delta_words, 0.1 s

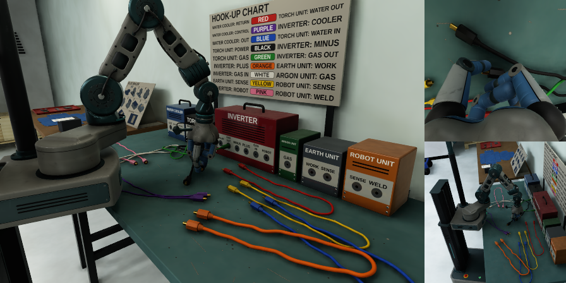R -47 354 912, -9 100 3, 34 0 94, 32, tips 0 -25 160, -13 0 126, 0 26 161, 24 0 96. Base. Camera 391, -1 28 96, 100 2 0

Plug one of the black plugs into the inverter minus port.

R left 1 down 3 away 1 ccw 15 close 15t500511496i499500498m500484494r500500502 B500500500
